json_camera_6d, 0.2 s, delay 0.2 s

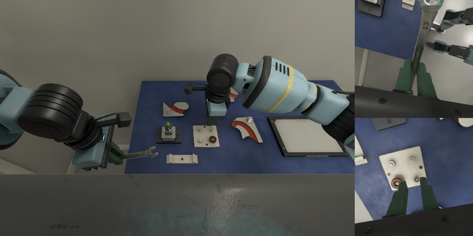R 116 5 572, 0 59 81, 0 -81 59, 23. L -160 107 427, 21 56 80, 7 81 -58, 12. Base. Head 0 54. Camera 551, 0 -59 -81
{"right": {"position": [0.116, 0.005, 0.572], "rotation": [-1.000, 0.000, -0.001, -0.001, -0.808, 0.589], "gripper": 0.023}, "left": {"position": [-0.160, 0.107, 0.427], "rotation": [0.976, -0.174, -0.128, 0.068, 0.809, -0.584], "gripper": 0.012}, "base": [0.000, 0.000, 0.000], "head": [0.000, 0.944]}

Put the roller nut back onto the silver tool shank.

{"right": {"position": [0.132, 0.021, 0.601], "rotation": [-1.000, 0.000, -0.001, -0.001, -0.808, 0.589], "gripper": 0.023}, "left": {"position": [-0.160, 0.107, 0.426], "rotation": [0.976, -0.174, -0.129, 0.067, 0.809, -0.584], "gripper": 0.000}, "base": [0.000, 0.000, 0.000], "head": [0.000, 0.943]}
